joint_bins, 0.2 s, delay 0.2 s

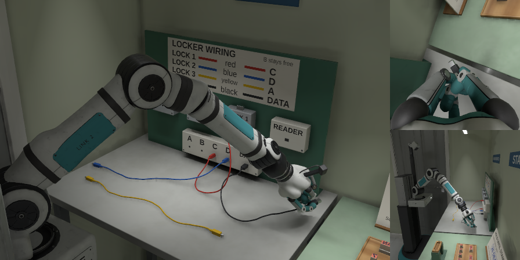R joints 31 46 86 126 -7 61, 715 -429 74, 54 -44 -72, -53 48 -70, 20, tips 0 20 121, -21 6 82, 13 10 143, -14 11 143, 11 13 100. Torso joints 613. Base. Camera -394 -711 788, 77 48 -41, 53 -85 1

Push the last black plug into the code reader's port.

131 116 140 86 158 155 8 128 128 128 128 128 128 128 128 128 128 128 128 128 128 128 128 128 128 128
